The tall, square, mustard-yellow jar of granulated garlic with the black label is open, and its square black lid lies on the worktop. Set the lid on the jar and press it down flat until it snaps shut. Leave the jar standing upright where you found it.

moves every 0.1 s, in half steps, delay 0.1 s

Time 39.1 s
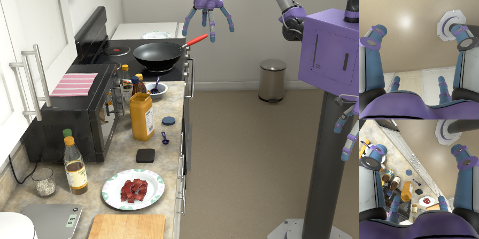C530 R527650708500600500511500401195t500390679i609500679m500609679r391500679 L641685523500600500444500583195t500610679i610500679m500390679r390500679

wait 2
R500502497498498499500
R497508493496496499500
R495512487493492500500
R494516481490490500500
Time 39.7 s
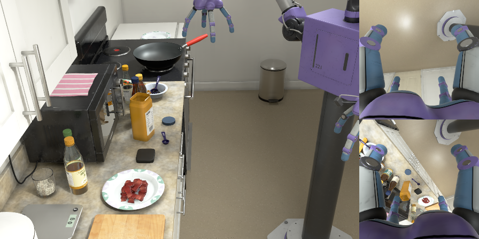C530 R526651706500600498514498401195t500390679i609500679m500609679r391500679 L641685523500600500444500583195t500610679i610500679m500390679r390500679

R494520474488488499500
R495524469486486500500
R494528464483482500500
R493530458480480501500
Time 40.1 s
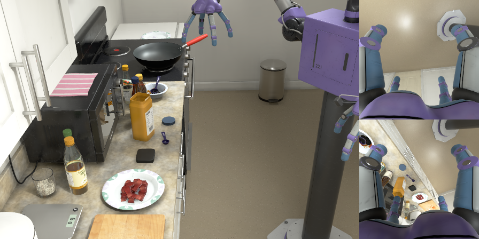C530 R525655700501599489523489403195t500390679i609500679m500609679r391500679 L641685523500600500444500583195t500610679i610500679m500390679r390500679

R493530451476480500500
R494530445473480501500
R495530441469480503500
R494530435466480503500
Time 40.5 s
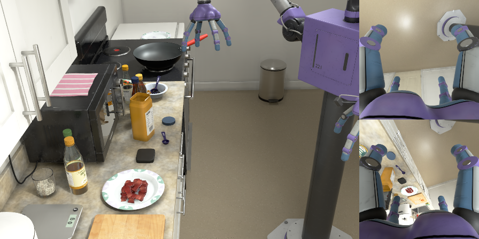C530 R524662689504596472538473411195t500390679i609500679m500609679r391500679 L641685523500600500444500583195t500610679i610500679m500390679r390500679

R495526431463480504500
R497522427461482504500
R497518424458486505500
R497514424455488505500
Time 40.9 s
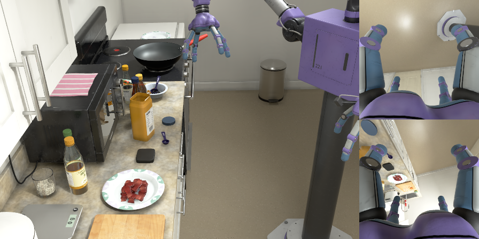C530 R523667673508586449550452428195t500390679i609500679m500609679r391500679 L641685523500600500444500583195t500610679i610500679m500390679r390500679

R495508423454490507500
R493500427454494507500
R489496429454500507500
R485492434452504506500
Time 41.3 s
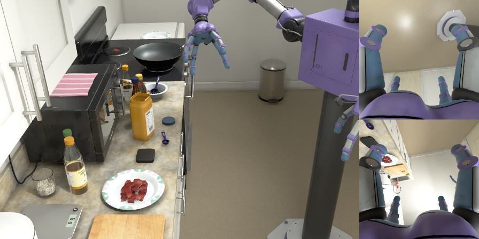C530 R522668657509566425557435450195t500390679i609500679m500609679r391500679 L641685523500600500444500583195t500610679i610500679m500390679r390500679

R481488440453508504500
R475486448455512505500
R472488456458516505500
R467488463460520501500
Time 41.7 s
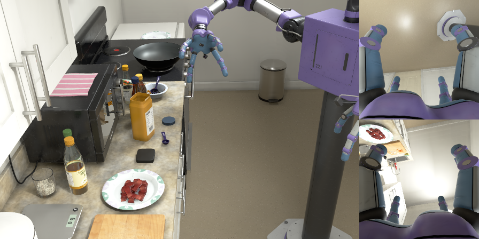C530 R518664645502538408557424469195t500390679i609500679m500609679r391500679 L641685523500600500444500583195t500610679i610500679m500390679r390500679

R461492473463524501500
R458496480468526500500
R456502489471528499500
R455508495475530497500
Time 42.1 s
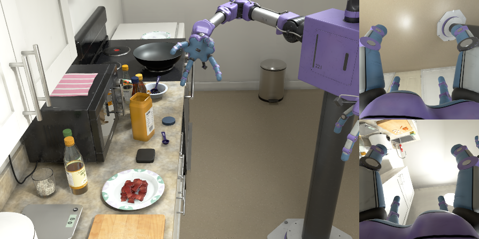C530 R509662639485515402553418480195t500390679i610500679m500609679r391500679 L641685523500600500444500583195t500610679i610500679m500390679r390500679

R456516501477532494500
R455522508483532493500
R456530514487530491500
R461534517490530490500
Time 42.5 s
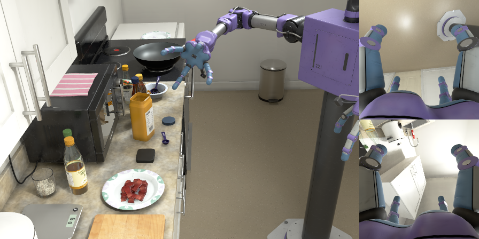C530 R499665640464502407545413481195t500390679i610500679m500609679r391500679 L641685523500600500444500583195t500610679i610500679m500390679r390500679

R466538518492528490500
R470542518497526491500
R475544519500524490500
R479544517501522488500
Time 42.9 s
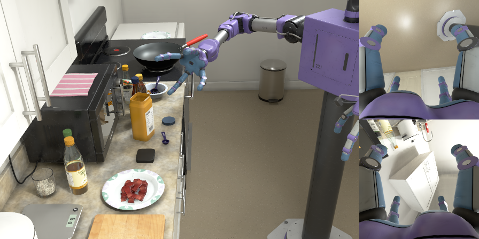C530 R491674645447501415535409478195t500390679i610500679m500609679r391500679 L641685523500600500444500583195t500610679i610500679m500390679r390500679

R483544517501520488500
R487542515502518490500
R490538515504516491500
R494534513504512491500
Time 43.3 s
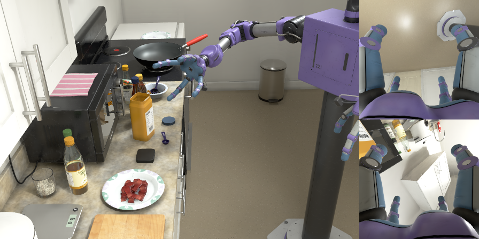C530 R488683649436506423524407473195t500390679i610500679m500609679r391500679 L641685523500600500444500583195t500610679i610500679m500390679r390500679

R496530512503510492500
R498524510502508494500
R498516506502506497500
R499510504502504497500
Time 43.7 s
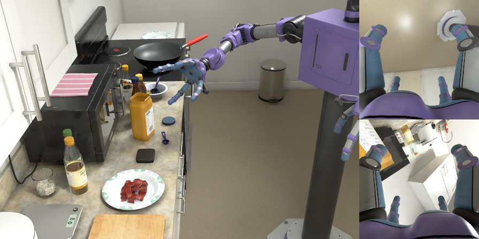C530 R487689651432511428518406470195t500390679i610500679m500609679r391500679 L641685523500600500444500583195t500610679i610500679m500390679r390500679

R499506502
R499502502
hold
hold
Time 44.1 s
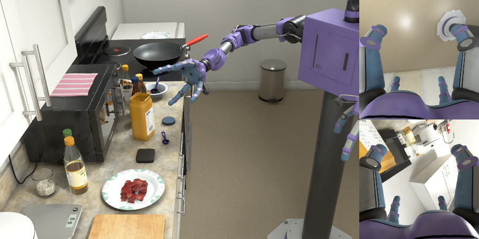C530 R486690652431512429516406469195t500390679i610500679m500609679r391500679 L641685523500600500444500583195t500610679i610500679m500390679r390500679

hold
R496500499503508495500t500512500i488500500m500488500r512500500
R491500499508516489500
R493502493513516485500t500510499i489500499m500489499r511500499
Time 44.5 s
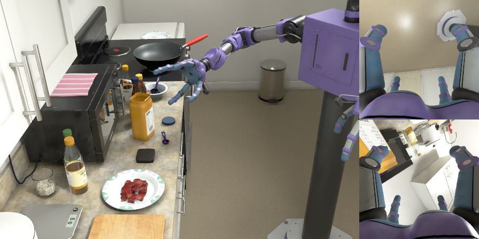C530 R485690652428515432513407467184t500398679i602500680m500602680r398500680 L641685523500600500444500583195t500610679i610500679m500390679r390500679

R489502485514512488500t500506499i490500499m500490499r510500499
R482502480514508490500t500505500i489500500m500489500r511500500
R476502478516506491500t500506500i495500500m500495500r505500500
R474502477516506491500t500507500i495500500m500495500r505500500
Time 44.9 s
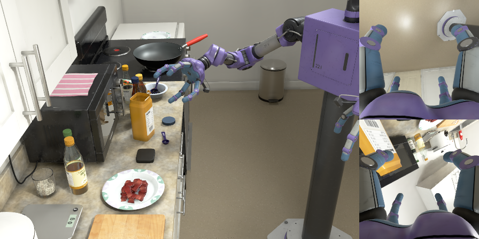C530 R482691649425528440502410456162t500407679i589500679m500589679r411500679 L641685523500600500444500583195t500610679i610500679m500390679r390500679

R470502469514506490500t500499500i497500500m500497500r503500500
R465506463514508490500t500504502i484500501m500484501r516500501
R463508459514508490500t500503500i499500500m500499500r501500500
R464510458515506489500
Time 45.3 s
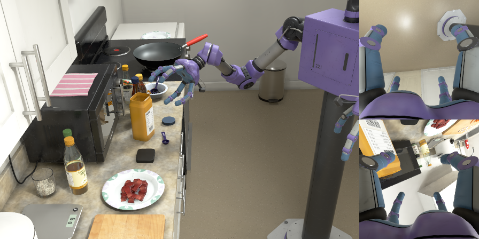C530 R475693642426539446494415447148t500412680i579500679m500579679r421500679 L641685523500600500444500583195t500610679i610500679m500390679r390500679

R465516449518508485500t500502499
R466524440517510483500
R469532429519512479500
R469542425523516477500
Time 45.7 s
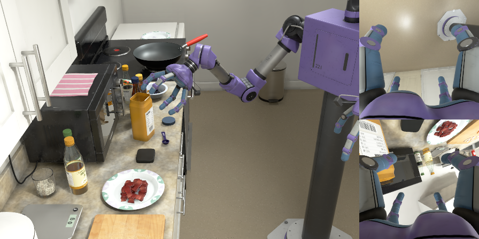C530 R468697631429553455483424438150t500415679i585500679m500585679r415500679 L641685523500600500444500583195t500610679i610500679m500390679r390500679

R472554425524520476500
R477566435525522478500
R479578454525526481500
R476588471523530484500
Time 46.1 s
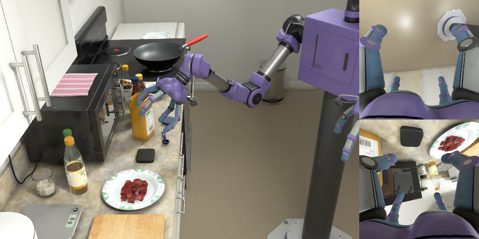C530 R463710617435572474463440429150t500415679i585500679m500585679r415500679 L641685523500600500444500583195t500610679i610500679m500390679r390500679

R474596489522530489500
R471602507519530494500
R477586516514526498500
R486548512507514500500
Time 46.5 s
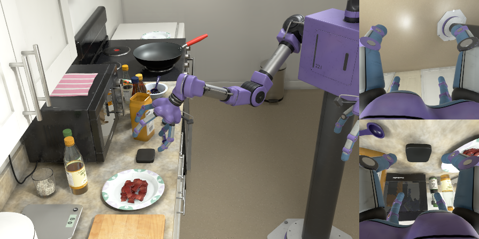C530 R458730615439579499444455430150t500415679i585500679m500585679r415500679 L641685523500600500444500583195t500610679i610500679m500390679r390500679

hold
hold
hold
hold
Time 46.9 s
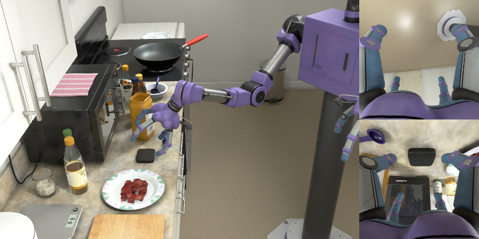C530 R457733616438579502441456432150t500415679i585500679m500585679r415500679 L641685523500600500444500583195t500610679i610500679m500390679r390500679

hold
R499502502
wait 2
R499500502
hold
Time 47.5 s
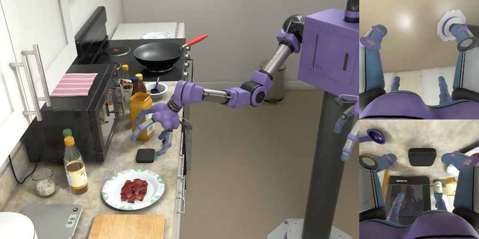C530 R457734617438579502441456432150t500415679i585500679m500585679r415500679 L641685523500600500444500583195t500610679i610500679m500390679r390500679

R497500500
R480504498
R459508496
R449512496
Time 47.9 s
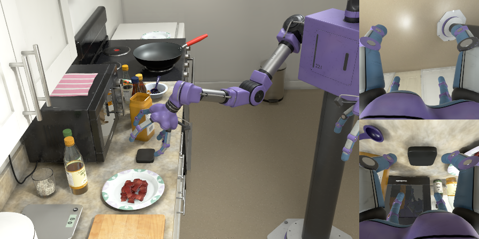C530 R454734617438579503441456432150t500415679i585500679m500585679r415500679 L641685523500600500444500583195t500610679i610500679m500390679r390500679

R448516498
R450522499
R455526498
R472528498
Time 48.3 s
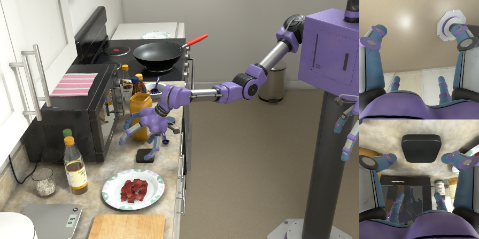C530 R443738616439579503441457432150t500415679i585500679m500585679r415500679 L641685523500600500444500583195t500610679i610500679m500390679r390500679

R488526499
R500524500
R500520500
R500512500
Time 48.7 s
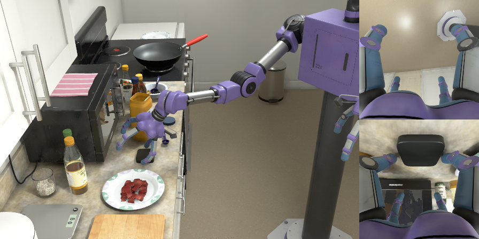C530 R441744616439579503441456432150t500415679i585500679m500585679r415500679 L641685523500600500444500583195t500610679i610500679m500390679r390500679

Rt500499500
R500506500
Ri501500500
Rt500506500i495500500m500495500r505500500
R503508500t500512500i487500500m500488500r512500500
R506510499m500488500r512500500
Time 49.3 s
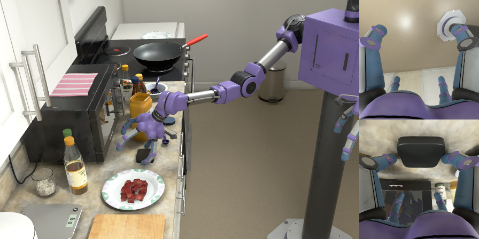C530 R441744616439579503441457432148t500416679i584501679m500584679r416500679 L641685523500600500444500583195t500610679i610500679m500390679r390500679

R506508499t500507500i488499500m500488500r512500500
R506504499t500492500i500499500m500488500r512500500
R504504498t500494500i496498500m500497500r503500500
R503506500t500497501i493498500m500497500r503500500
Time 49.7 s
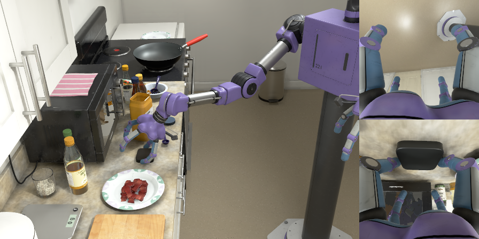C530 R442745616438579503441457432123t500426679i573501679m500568679r432500679 L641685523500600500444500583195t500610679i610500679m500390679r390500679

hold
Rt500505500i488499499m500493499r507500499
Rt500505499i489498499m500493499r507500499
Ri490496499
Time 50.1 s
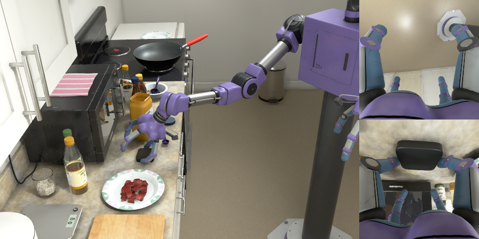C530 R442745616438579503441457431120t500425679i570502679m500565678r435500678 L641685523500600500444500583195t500610679i610500679m500390679r390500679

R500504500t500505500i492493500
R500490497
R501472496499502502500
R500438493499504502500
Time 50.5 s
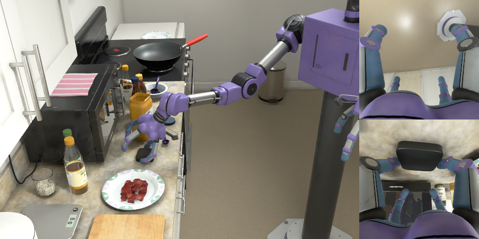C530 R442745616439579503441457431115t500426679i568503679m500560678r440500678 L641685523500600500444500583195t500610679i610500679m500390679r390500679

R500410493500504500500
R500394497500506500500
R501396506501506498500
R499396512501506498500
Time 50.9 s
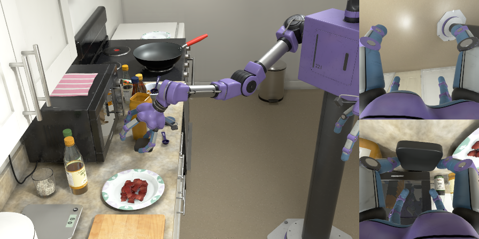C530 R442728615438578505440456433115t500426679i568503679m500560678r440500678 L641685523500600500444500583195t500610679i610500679m500390679r390500679

R496398519501508498500
R493400527500510500500
R494404537503510500500
R495412550503510500500
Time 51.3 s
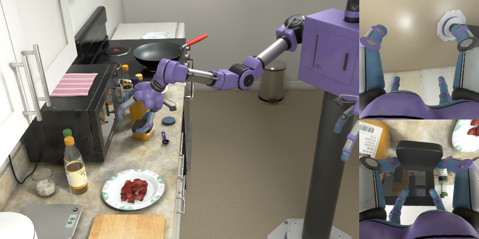C530 R442706619439579508436457437115t500426679i568503679m500560678r440500678 L641685523500600500444500583195t500610679i610500679m500390679r390500679

R494418561501512498500
R490432574501514498500
R488448584503514500500
R489468592503514500500
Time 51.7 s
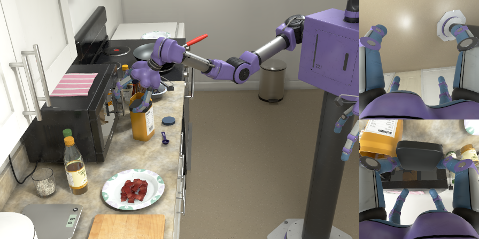C530 R440689632440579514431458442115t500426679i568503679m500560678r440500678 L641685523500600500444500583195t500610679i610500679m500390679r390500679

R489486600503514500500
R488504601503512500500
R489516597501510498500
R493514563501508498500
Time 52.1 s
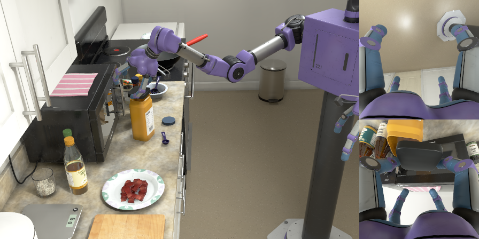C530 R438685652442578521426458448115t500426679i568503679m500560678r440500678 L641685523500600500444500583195t500610679i610500679m500390679r390500679

R497506525
hold
hold
hold
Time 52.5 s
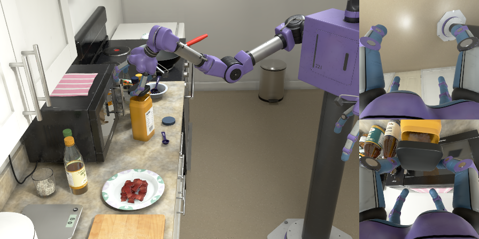C530 R437687660443579523424459450115t500426679i568503679m500560678r440500678 L641685523500600500444500583195t500610679i610500679m500390679r390500679

hold
R501498498
R501498498
hold
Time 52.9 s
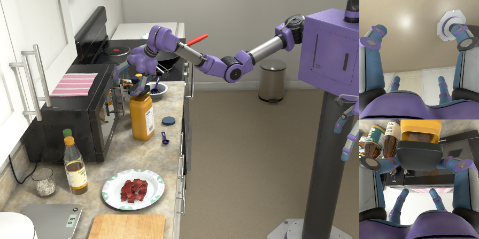C530 R437687660443579523424459450115t500426679i568503679m500560678r440500678 L641685523500600500444500583195t500610679i610500679m500390679r390500679

hold
hold
R498512499
R498524499500498497500
R500528500
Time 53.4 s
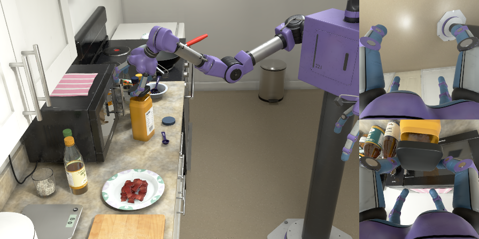C530 R437688660443579523424459450115t500426679i568503679m500560678r440500678 L641685523500600500444500583195t500610679i610500679m500390679r390500679

R500524500
R500520500
R498514499
R500512500
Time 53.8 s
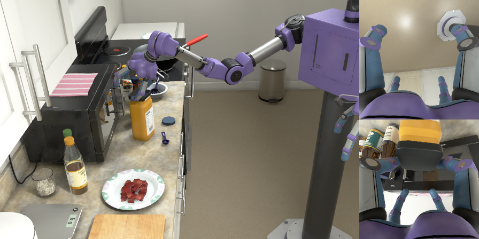C530 R437693660444579523423460449115t500426679i568503679m500560678r440500678 L641685523500600500444500583195t500610679i610500679m500390679r390500679

R500512500
R500512500
R500512500
R500512500
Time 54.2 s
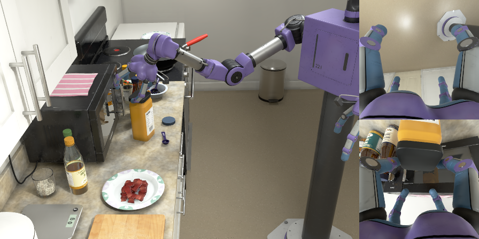C530 R437696660444579523423460450115t500426679i568503679m500560678r440500678 L641685523500600500444500583195t500610679i610500679m500390679r390500679

R500508500
R500504500
hold
hold
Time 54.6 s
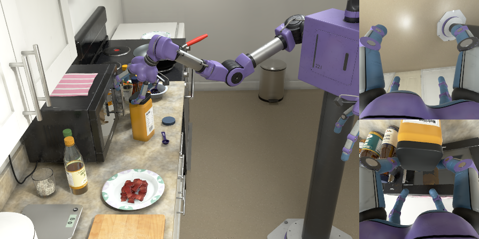C530 R437697660444579523423460449115t500426679i568503679m500560678r440500678 L641685523500600500444500583195t500610679i610500679m500390679r390500679

hold
Rt500504500i495496499
Rt500501500i498498500
Rt500499500i501500500m500501500r499500500
Rt500497500i503500500m500504500r496500500
Rt500495500i505499500m500506500r494500500
Rt500487500i514497500m500520501r480500501
Rt500490500i511497500
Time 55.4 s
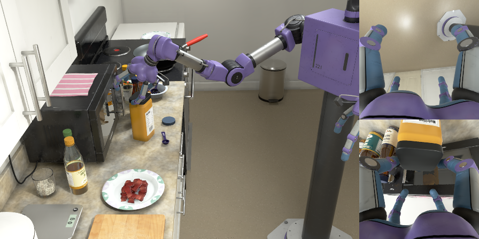C530 R437697660444580523423460449121t500422679i571503679m500563678r437500678 L641685523500600500444500583195t500610679i610500679m500390679r390500679

Rt500498500
Rt500505500i501499500m500505500r495500500
hold
hold
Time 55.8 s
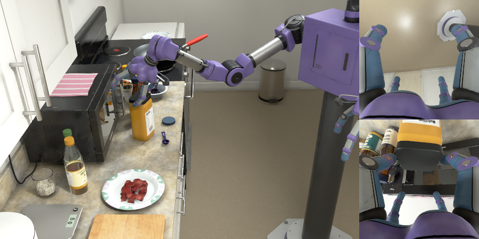C530 R437697660444579523423460450145t500416679i582500679m500580679r420500679 L641685523500600500444500583195t500610679i610500679m500390679r390500679

R500492500m500501500
R500482500
R500466500
R500458500
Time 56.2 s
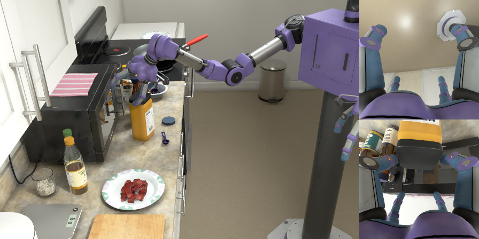C530 R437695660444579522424460450143t500418679i581500679m500581679r419500679 L641685523500600500444500583195t500610679i610500679m500390679r390500679

R500468500
hold
hold
hold
